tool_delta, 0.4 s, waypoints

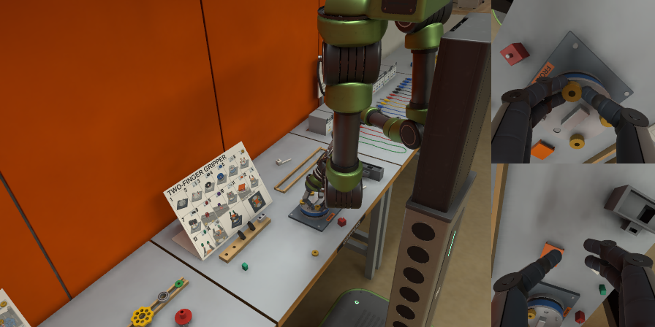R 332 962 1420, 0 100 0, 99 0 -16, 27, tips 0 -23 146, 12 21 146, -12 22 146. L 184 1008 1152, 1 100 -1, -100 1 6, 15, tips 0 17 145, 12 -15 147, -12 -15 147. Base. Camera 1883, -6 56 83, 99 10 0

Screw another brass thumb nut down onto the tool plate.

R500500500500500500499t500501500i500500500m500500500 L499500499498500587486t500493497i500506498m500506498 B500500500
